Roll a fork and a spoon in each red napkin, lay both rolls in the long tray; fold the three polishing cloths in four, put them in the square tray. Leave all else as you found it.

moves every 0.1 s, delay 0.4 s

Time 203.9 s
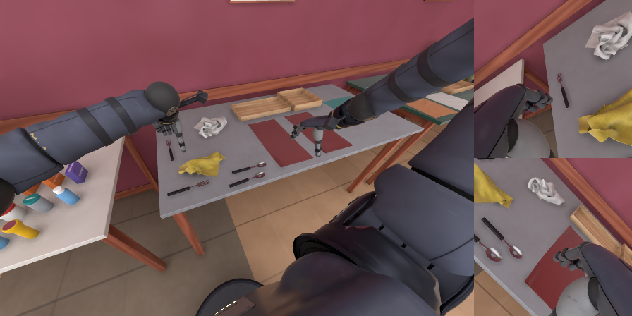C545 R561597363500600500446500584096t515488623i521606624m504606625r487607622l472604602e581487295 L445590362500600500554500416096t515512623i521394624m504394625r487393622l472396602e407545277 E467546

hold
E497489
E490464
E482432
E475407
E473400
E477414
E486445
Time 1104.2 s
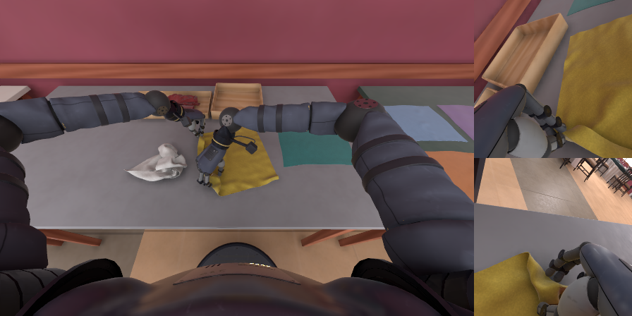C554 R477628320499600498429498429034t515522624i524572626m506572625r490540566l478539559e565561319 L458622370500600500436500424000t516464625i524452625m506452624r489457556l478458551e386550300 E500554

R499500499t500505500i500493500m500495500
Rt500505500i500493500m500495500
Rt500505500i499493500m500495500
Rt500506500i499493499m500495500
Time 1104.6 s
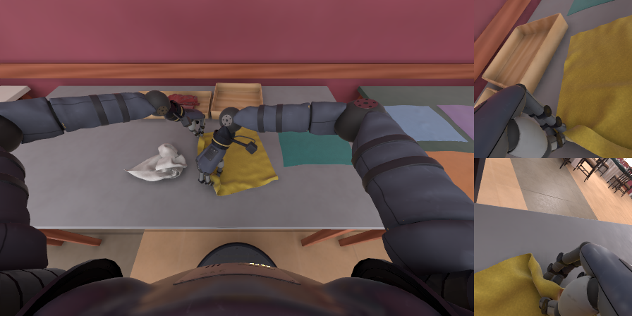C554 R477628320499600498429498429020t515529625i524563626m506565625r490540566l478539559e565561319 L458622370500600500436500424000t516464625i524452625m506452624r489457556l478458551e386550300 E500554

Rt500506500i500492499m500495500
Rt500507500i500493499m500495500
Rt500508499m500494499
Rt500504498m500494499
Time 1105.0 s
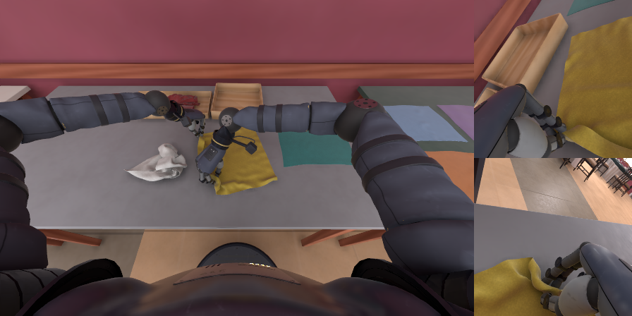C554 R477628320499600498429498429008t515534625i524555626m506559625r490540566l478539559e565561319 L458622370500600500436500424000t516464625i524452625m506452624r489457556l478458551e386550300 E500554

Rt500504498i499497499m500493499
Rt500506498i499497499m500495499
Rt501512497i498496498m499497498r500500499
Rt501517496i498494498m499496497r500500497l501500497
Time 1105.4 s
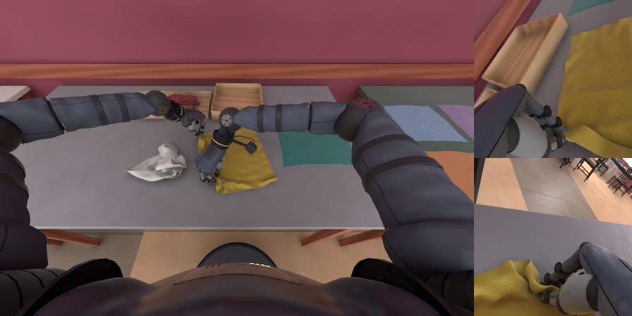C554 R477627320499600498429498429001t515537626i525550626m507554626r490540566l478539559e565561319 L458622370500600500436500424000t516464625i524452625m506452624r489457556l478458551e386550300 E500554

Rt502518495i498494498
Ri498494498m499494497r500500497
R500499500r500500497l501500498
R500496500i497493497l501500498
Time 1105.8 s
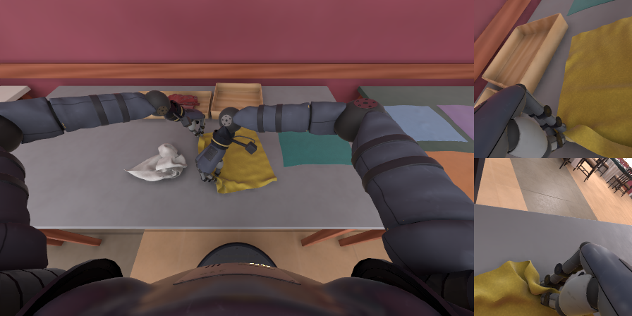C554 R477627320499600498429498429000t514535626i524548625m507552626r490540566l478539559e565561319 L458622370500600500436500424000t516464625i524452625m506452624r489457556l478458551e386550300 E500554

R500492500r500500497l500500498e500491501
R501488500l500500498e501489501
R501487500t502517495r500501497l500500498
R501487500l500501498
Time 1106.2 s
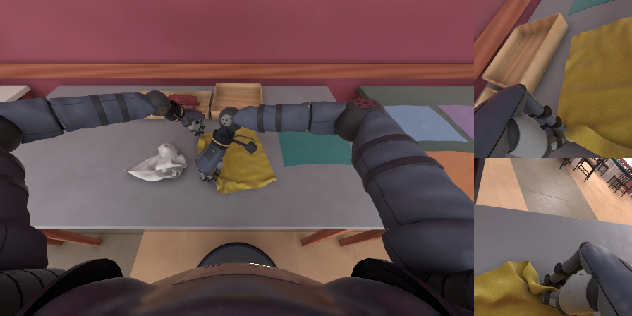C554 R477627320499600498429498429000t514536626i525549625m506553626r490540562l479539556e565561319 L458622370500600500436500424000t516464625i524452625m506452624r489457556l478458551e386550300 E500554

R500487500r500501498
R500487500r500501498l500501499
R500489500l500501499
R500493500r499501499
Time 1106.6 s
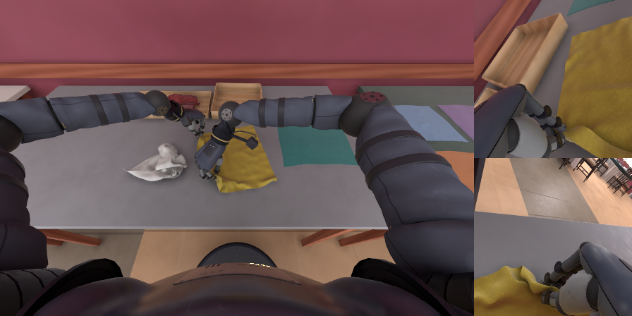C554 R477622320499600499429498429000t514537626i525550626m506553626r490541559l479539553e566557320 L458621370500600500436500424000t516464625i524452625m506452624r489457556l478458551e386549300 E500554

R500496500r499501499l500501499
Rr500501499
hold
Rr500501500
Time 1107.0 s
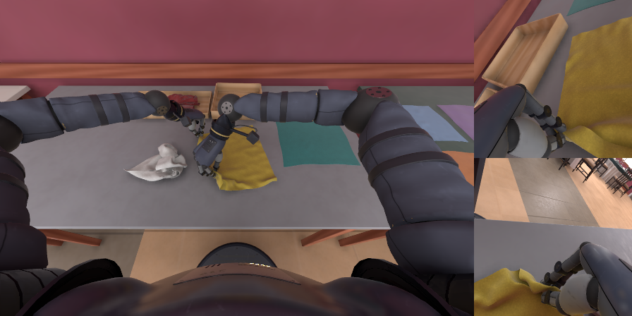C554 R477617320499600499429498429000t514537626i525550626m506553627r490542557l478541551e566555320 L458621370500600500436500424000t516464625i524452625m506452624r489457556l478458551e386549300 E500554

hold
R500502500
R498504498
R497506497
R496507496
R496508495
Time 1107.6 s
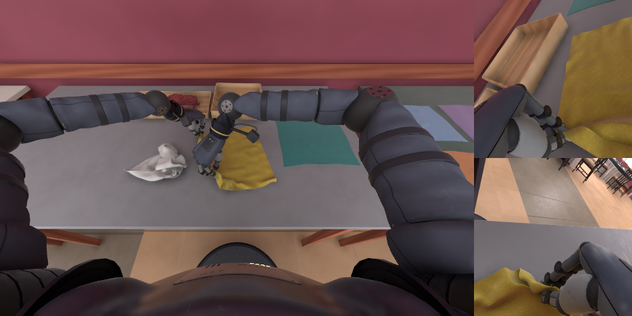C554 R477616320499600498429498429000t514537626i525550626m506553627r490543556l478542551e566554320 L458621370500600500436500424000t516464625i524452625m506452624r489457556l478458551e386549300 E500554

R496509495
R496509496
R496509496e497501500
R496507496
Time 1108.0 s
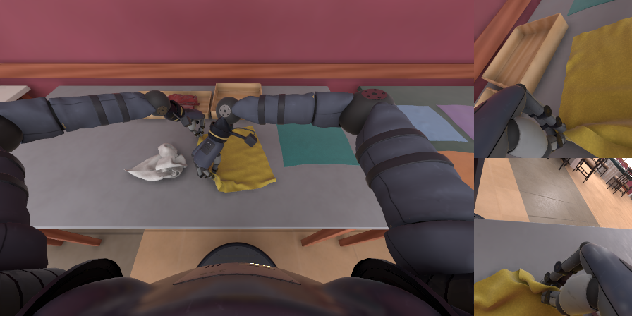C554 R475619319499600498429498429000t514537626i525550626m506553627r490543556l478542551e565556320 L458621370500600500436500424000t516464625i524452625m506452624r489457556l478458551e386549300 E500554

R497505497
R499503498
hold
hold
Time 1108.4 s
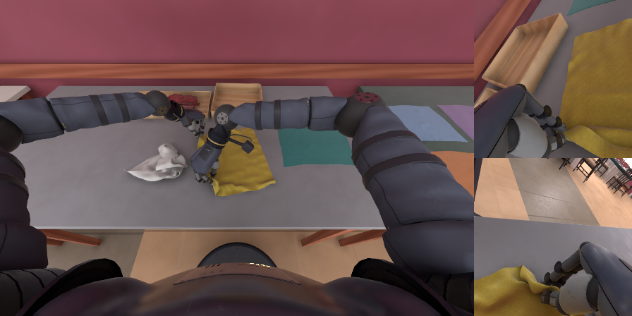C554 R474624317499600498429498429000t514537626i525550626m506553627r490543556l478542551e564558320 L458622370500600500436500424000t516464625i524452625m506452624r489457556l478458551e386550300 E500554

Rt502516495
Rt501509497i499499500m500500498r500499502l500499501
Rt501496499i500511501m500509499r500499504l501499503
Rt501488499i499517500m500515499r500498508l501498507
Rt501486499i500517499m500514500r500499504l501499505
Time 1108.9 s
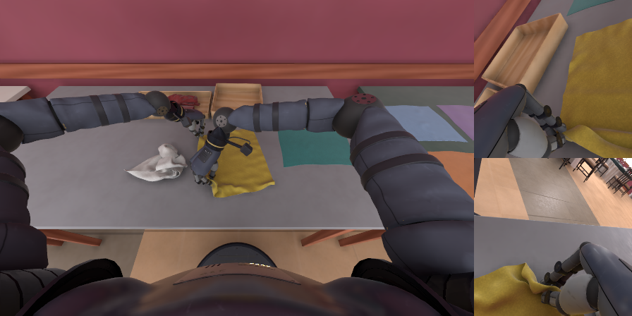C554 R473625316499600498429498429000t514537626i525550626m506553627r490543556l478542551e563559320 L458622370500600500436500424000t516464625i524452625m506452624r489457556l478458551e386550300 E500554

Rt500491499i499510499m500508500r500500502
Rr500500502l500500502
hold
R500500500r500500502l500500502
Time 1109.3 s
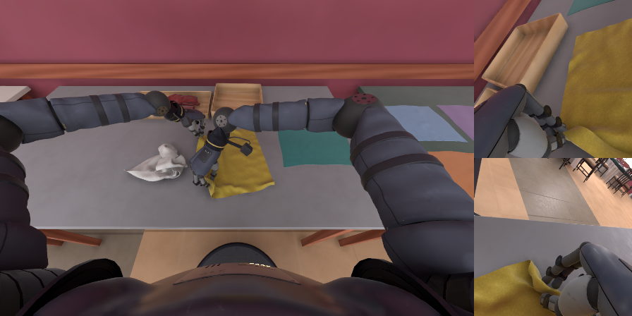C554 R473625316499600498429498429018t515530625i524563626m506564625r490541562l479540556e563559320 L458622370500600500436500424000t516464625i524452625m506452624r489457556l478458551e386550300 E500554

Rr500499501
Rr500499501
hold
hold
Rl500499500
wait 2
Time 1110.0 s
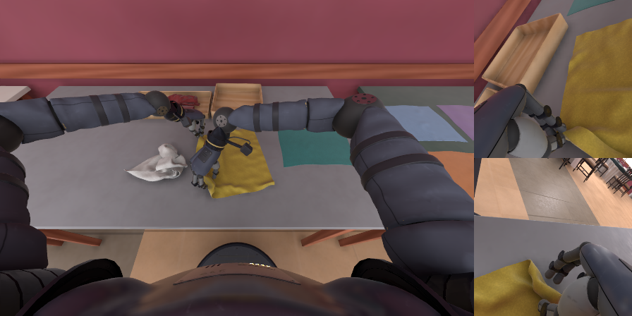C554 R473625316499600498429498429030t515524624i523569625m506569625r490540566l478539559e563559320 L458622370500600500436500424000t516464625i524452625m506452624r489457556l478458551e386550300 E500554

R500496500500501500500
R501493501500502500500
R502489501500503500500
R502487501500504500500
R501487501500504500500
R501487502500504500500
R502487502500504500500
R502487501500504501500e505490500
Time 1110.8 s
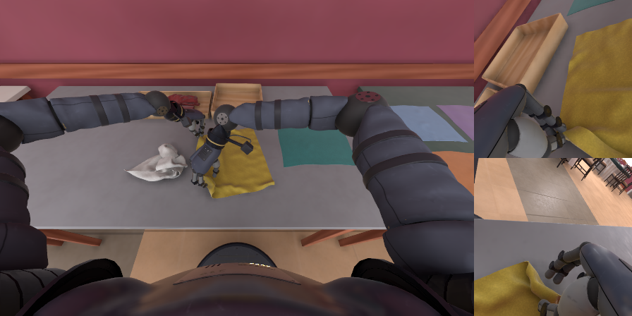C554 R474622317499600498427498431030t515524624i523569625m506569625r490540566l478539559e564557320 L458622370500600500436500424000t516464625i524452625m506452624r489457556l478458551e386550300 E500554

R501490501500503501500
R501493501
hold
hold
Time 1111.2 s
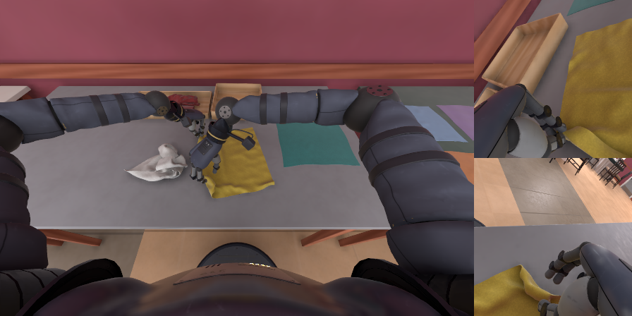C554 R474616317499600499423498436030t515524624i523569625m506569625r490540566l478539559e567553320 L458622370500600500436500424000t516464625i524452625m506452624r489457556l478458551e386550300 E500554

hold
R499505497500503499500t500495500i500505500m500505500
R497510493500506499500
R496514491500508500500
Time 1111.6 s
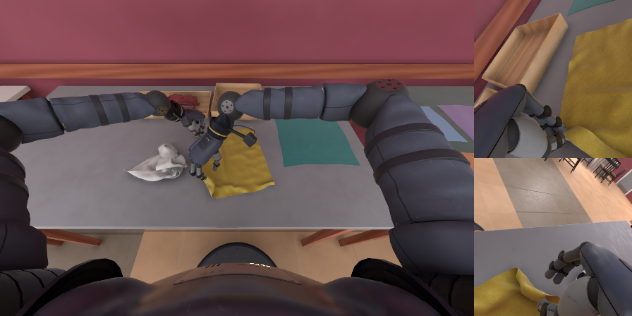C554 R474612318498600499421498438030t515524624i523569625m506569625r490540566l478539559e568551319 L458622370500600500436500424000t516464625i524452625m506452624r489457556l478458551e386550300 E500554

R496517490500508500500
R498520493500505500500
R499521496e498508500
R499517498e496505500 Le501502499
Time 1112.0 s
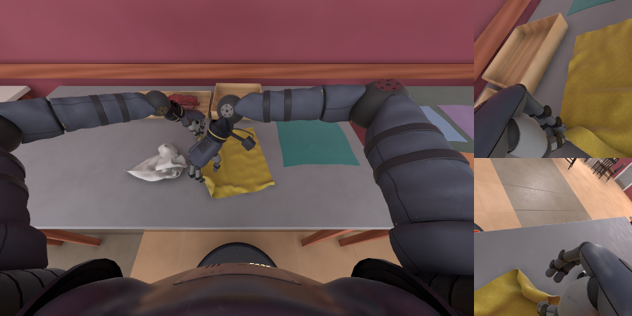C554 R474615316499600499419498442037t515521624i523573625m506573625r490540566l478539559e568551319 L458622370500600500436500424000t516464625i524452625m506452624r489457556l478458551e386550300 E500554

R499510499e499505500
R500505499e499505500
Re500499500
hold
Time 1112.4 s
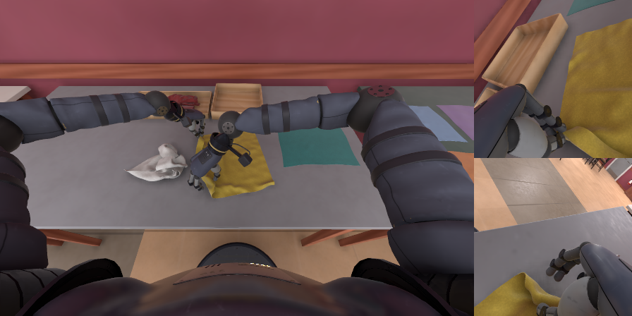C554 R473624313499600499414498448039t515520624i523574625m506574625r490540566l478539559e568555319 L458622370500600500436500424000t516464625i524452625m506452624r489457556l478458551e386550300 E500554

hold
Rt500501501i500498500m500498500
Rt500504501i500495500m500495500
Rt500505500m500495500
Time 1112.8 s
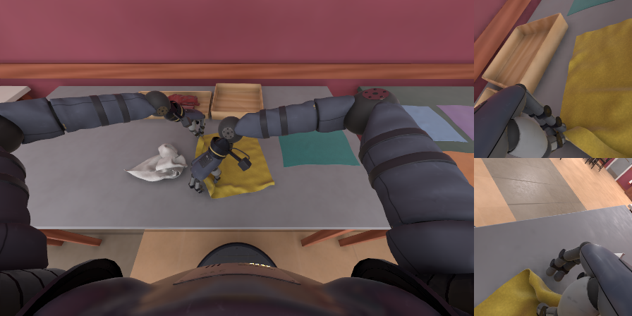C554 R472626313499600499414498448039t515520624i523574625m506574625r490540566l478539559e567555320 L458622370500600500436500424000t516464625i524452625m506452624r489457556l478458551e386550300 E500554

Rt500506500i500495500m500495500
Rt500505500i500495500m500495500
Rt500504500i500495500m500495500
Rt500505500i500495500m500495500
Rt500505500i500495500m500495500
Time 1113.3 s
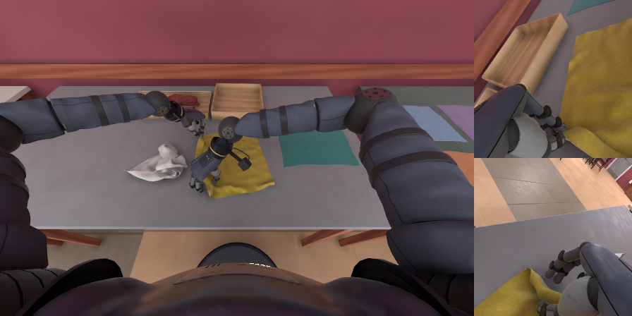C554 R472626313499600499414498448031t515523625i523569625m506569625r490540566l478539559e567555320 L458622370500600500436500424000t516464625i524452625m506452624r489457556l478458551e386550300 E500554

Rt500505500i500495500m500495500
Rt500505500i500495500m500495500
Rt500505500i500494500m500495500
Rt500505500i500494500m500495500
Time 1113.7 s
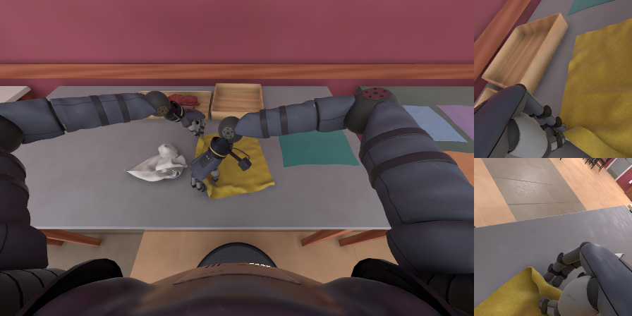C554 R472626313499600499414498448019t515529625i523563626m506563625r490540566l478539559e567555320 L458622370500600500436500424000t516464625i524452625m506452624r489457556l478458551e386550300 E500554

Rt500505500i500494500m500495500
Rt499505500i500494500m500495500
Rt500506500i500493499m500494500
Rt500508499m500494499
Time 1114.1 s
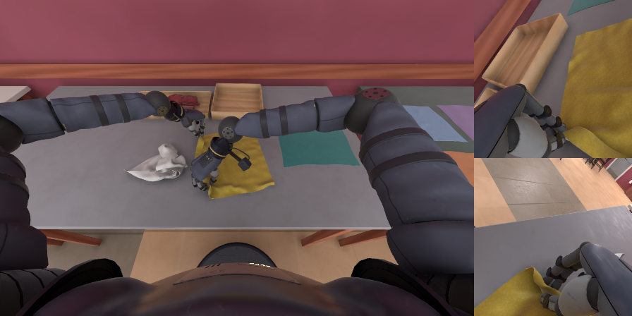C554 R472626313499600499414498448006t515535625i524556626m506557626r490540566l478539559e567555320 L458622370500600500436500424000t516464625i524452625m506452624r489457556l478458551e386550300 E500554

Rt500507499i499497499m500498499
Rt501511496i498495498m500495497
Rt501516495i498493498m499493496r500500497l501501498
Rt501516494m499492496l501501497
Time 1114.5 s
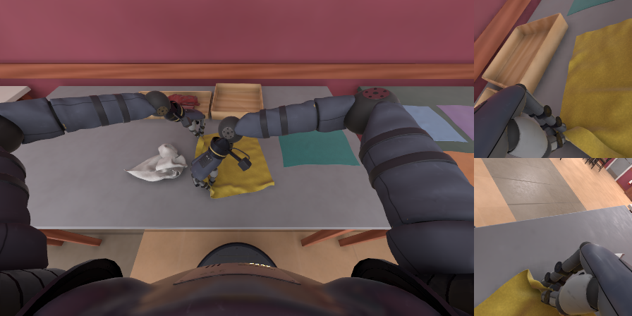C554 R472626313499600499414498448000t515537626i524551626m506552627r490540566l478539559e567555320 L458622370500600500436500424000t516464625i524452625m506452624r489457556l478458551e386550300 E500554

Rr500500497
Rr500500497l501500498
Rr500500497l501500498
Rr500500497l500500498
Rr500500497l500500498
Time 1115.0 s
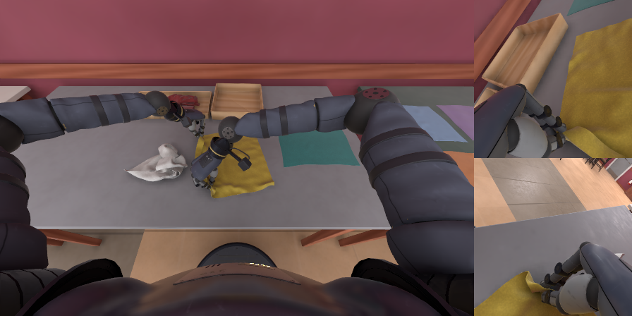C554 R472626313499600499414498448000t514538626i524549625m507552626r490540563l479539557e567555320 L458622370500600500436500424000t516464625i524452625m506452624r489457556l478458551e386550300 E500554

Rl500500498
R500498500r500501498l500501498
R500494500l500501498
R499491499
R499489499r499501499l500501499
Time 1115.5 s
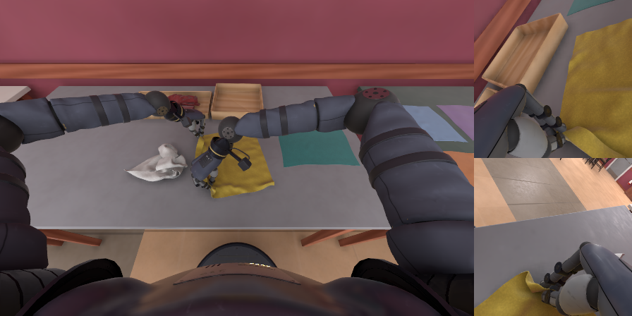C554 R472626313499600499414498448000t515538625i525549625m507552626r490540559l479540554e567555320 L458622370500600500436500424000t516464625i524452625m506452624r489457556l478458551e386550300 E500554

R499488499
R500487499r500501499
R500490499r500502499
R500493499
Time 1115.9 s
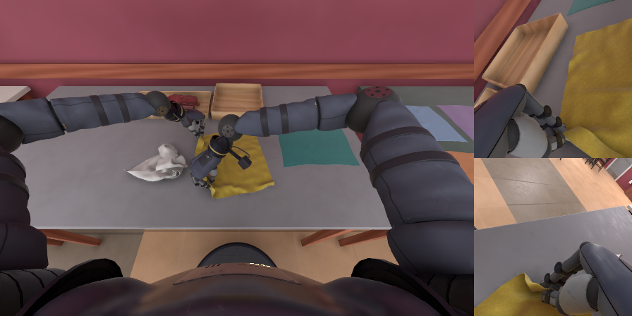C554 R472624313499600499414498448000t515538625i525549625m507552626r490541557l479541552e567554320 L458622370500600500436500424000t516464625i524452625m506452624r489457556l478458551e386550300 E500554

R500496500
hold
hold
R504496500500502500500 L504495501
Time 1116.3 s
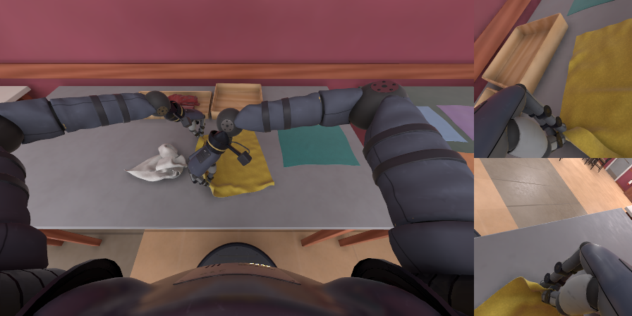C554 R472619313499600499414498448000t515538625i525549625m507552626r490542556l478541551e568551320 L458622370500600500436500424000t516464625i524452625m506452624r489457556l478458551e386550300 E500554

R508492501500503500500 L508490501
R512488502501503500500 L512486502501499499500
R514486502501503499500e515485496 L514484502
R515485503500504499500e516483495 L514483503501499499500
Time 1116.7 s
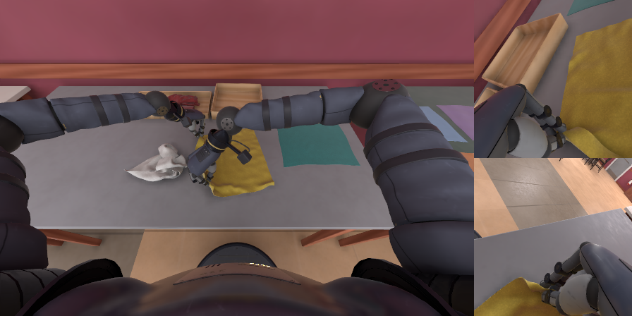C554 R472618313499600499414498448000t515538625i525549625m507552626r490543556l478542551e568551320 L458622370500600500436500424000t516464625i524452625m506452624r489457556l478458551e386550300 E500554

R515486502500505499500e515488495 L514483503502499499500
R517489502500505498500e516489494 L516485503
R519493503501506497500 L518487503501499499500
R520495503501506497500 L520490504502499498500
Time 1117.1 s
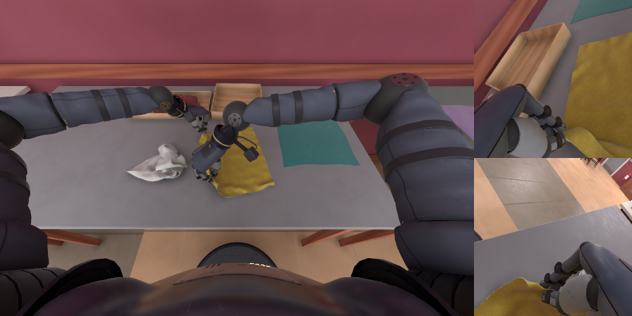C554 R477613313499600500412499453000t515538625i525549625m507552626r490543556l478542551e573546318 L463616371501600501436501423000t516464625i524452625m506452624r489457556l478458551e388548302 E500554

R519495503501506497500 L521492505
R520497503501507497500 L522496504502499499500
R520498503501507496500 L522497504503499498500
R520501503501507496500e512488492 L522499504503499498500
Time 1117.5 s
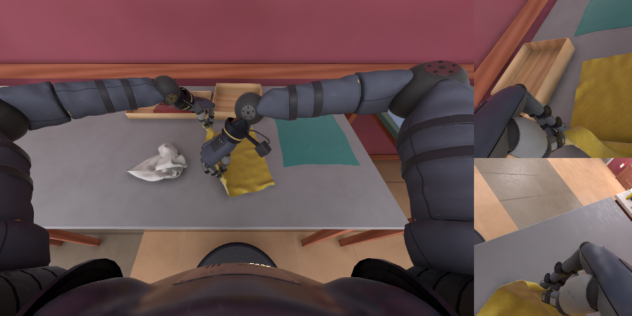C554 R484608315502600501408502460000t515538625i525549625m507552626r490543556l478542551e580540315 L470610373503600503437504422000t516464625i524452625m506452624r489457556l478458551e391545305 E500554

R519504503501507495500 L521501504502499498500
R519506504501507495500 L521504504502499498500
R519506504501507495500 L521506504503499498500
R518508504501507496500 L521508503e515506508
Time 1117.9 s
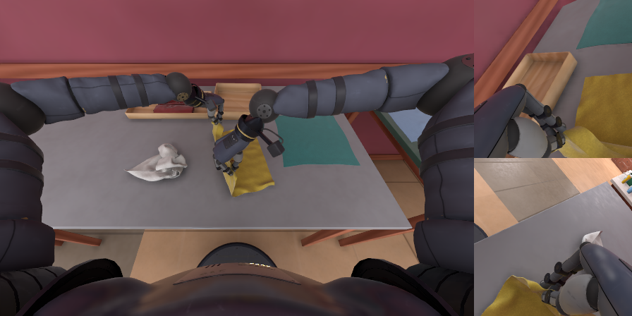C554 R493607316507600502405507470000t515538625i525549625m507552626r490543556l478542551e587536312 L480607375505600506438508422000t516464625i524452625m506452624r489457556l478458551e397545308 E500554

R517510503501506497500 L519510503502499499500e516505508
R517511503501505497500 L518512504502499499500
R517511503500505497500 L518512503502499499500
R517512503500505497500e508498495 L518512503
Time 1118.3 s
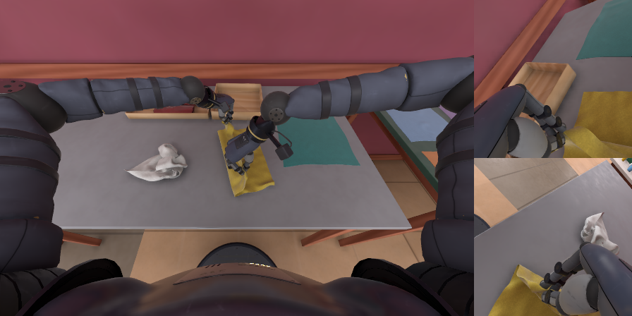C554 R503609318514599502403514481000t515538625i525549625m507552626r490543556l478542551e592533309 L489609377508599510440513421000t516464625i524452625m506452624r489457556l478458551e403547312 E500554

R516512502500504497500 L518512503501500499500
R512509502501503498500 L513509503
R508506502500502498500 L508507501501499499500
R503502501500501499500 L504503501
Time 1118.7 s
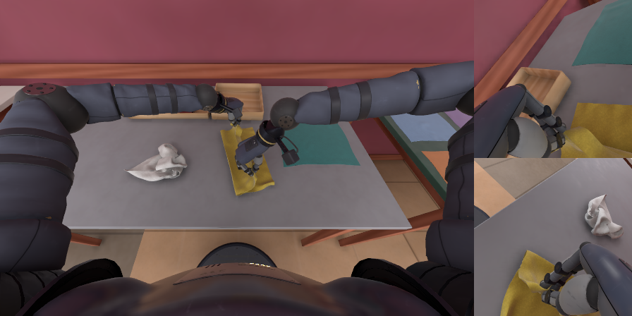C554 R510614319519598501402519490000t515538625i525549625m507552626r490543556l478542551e596533306 L498613378509599512441515421000t516464625i524452625m506452624r489457556l478458551e410550315 E500554

hold
hold
hold
hold
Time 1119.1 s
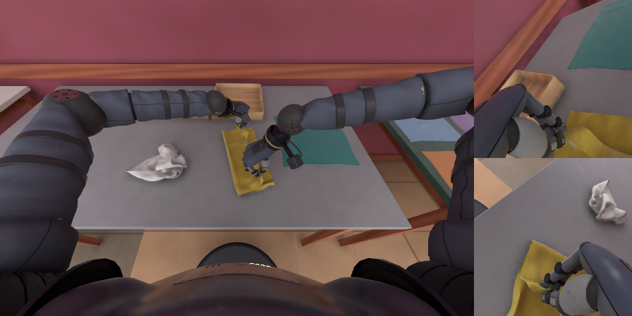C554 R516618320522598501403522495000t514538625i525549625m507552626r490543556l478542551e598533305 L504618379510599514442517420000t516464625i524452625m506452624r489457556l478458551e415554317 E500554

hold
R503501500500502499500 L502501500
R506501500500503498500 L506502501
R509502501500504497500 L509503502
R511503501500505496500 L510503502
R510503501500506496500 L510504502
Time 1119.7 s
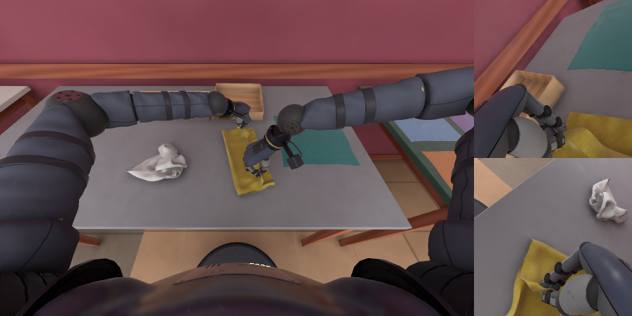C554 R516618320522598501403522495000t514538625i525549625m507552626r490543556l478542551e599533305 L504618380510598514442517420000t516464625i524452625m506452624r489457556l478458551e416555317 E500554

R508505500500505497500 L508506502
R504508500500504498500 L506508501
R500510499500503498500 L503510500
R499509499500502499500 L501508500
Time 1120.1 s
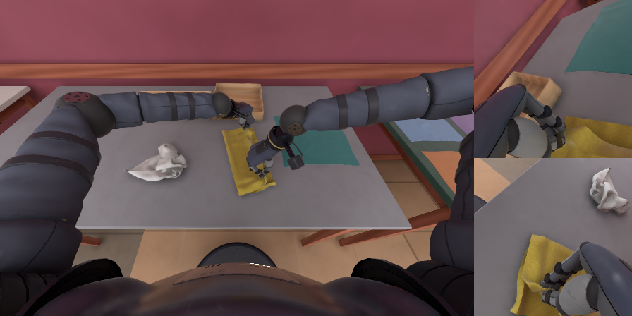C554 R520619320526596499404526501000t514538625i525549625m507552626r490543556l478542551e599532304 L508620380510599514442517420000t516464625i524452625m506452624r489457556l478458551e419556318 E500554

R499506500500501499500 L500505500
hold
L501501500
R500500499
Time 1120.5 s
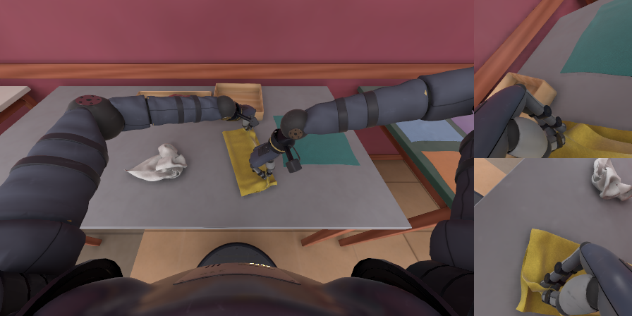C554 R522622320530595497405530507000t514538625i525549625m507552626r490543556l478542551e599532304 L510623381510599514442517420000t516464625i524452625m506452624r489457556l478458551e422559319 E500554

Re499497500 L500500500
hold
hold
hold
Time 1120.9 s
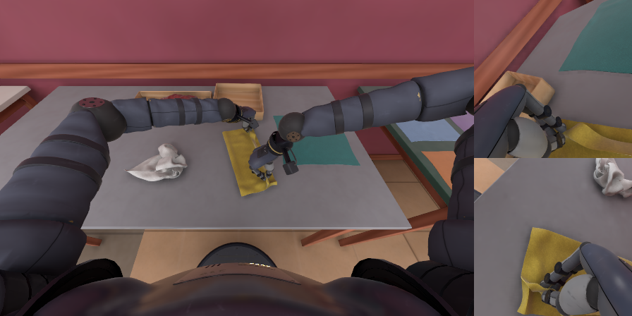C554 R522624320531595497405531508000t514538625i525549625m507552626r490543556l478542551e598533305 L511625381510598514442517420000t516464625i524452625m506452624r489457556l478458551e422560319 E500554

Li498505498m500504498
Rt501507497i499501500m500500498r500499502l500500501 Lt500494498i499498500m500497500r500501502l500501501
Rt501494499i501512501m500511499r500498506l501498506 Lt500504499i500487502m500486501r500502506l501502505
Rt501486499i500518501m500517499r500499506l501498505 Lt499511500i501481501m500480501r500501506l501503506
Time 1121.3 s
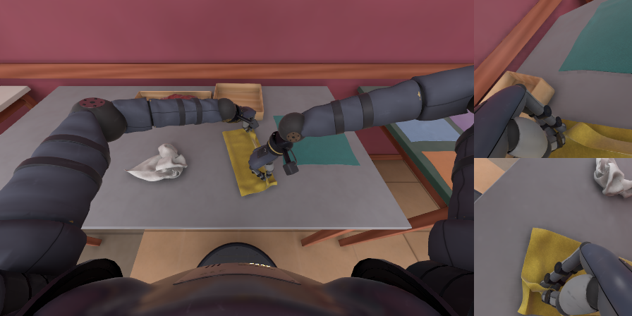C554 R522624320531595497405531508000t514538625i525549625m507552626r490543556l478542551e598532305 L511625381510599514442517420000t516464625i524452625m506452624r489457556l478458551e422560319 E500554

Rt500484500i500518500m499516500r500499504l500499503 Lt500512500i501480500r500501504l501501506
Rt500490500i499511499m500509500r500500502l500500502 Li499490498r500500502
Ri499504499m500503500r500500502 Li499494499m500497500r500500502l500500502
Rr500500502l500500502 Li500498500r500500502
Rr500500502l500500502 Lr500500502l500500501
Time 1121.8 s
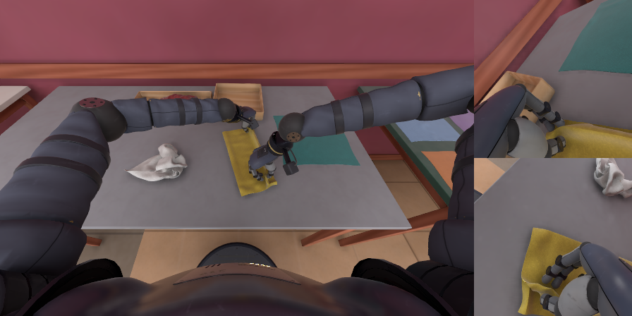C554 R522624320531595497405531508019t515530624i525563626m507565625r490541562l479540556e598532305 L511625381510598514442517420017t515470624i524440627m506436625r490459562l479461556e423560319 E500554

hold
Rr500499501 Lr500501501
Rr500499501
hold
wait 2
